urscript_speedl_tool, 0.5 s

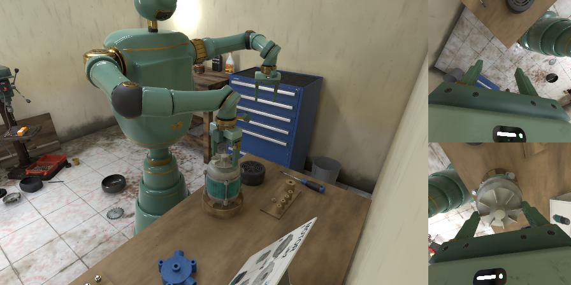R 42 457 754, 0 100 0, 68 0 -74, 91. L 242 364 1127, 0 100 0, -99 0 14, 70. Base. Camera 676, 1 47 88, 100 -1 0

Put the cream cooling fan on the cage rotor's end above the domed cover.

speedl(in_tool([0.000, 0.000, 0.019, 0.00, 0.00, 0.00]), a=5) # right
rq_move(67) # right
speedl(in_tool([0.000, 0.000, 0.000, 0.00, 0.00, 0.00]), a=5) # left
rq_move(92) # left
set_base([0.000, 0.000, 0.000])
